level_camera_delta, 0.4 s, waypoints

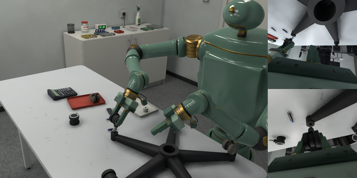R -62 598 964, -48 82 -32, 57 1 -82, 44. L 100 558 826, -75 67 1, -1 0 -100, 0. Base. Camera 698, 1 42 91, 100 -3 0

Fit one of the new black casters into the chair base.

R503510502500500500490 L500500500
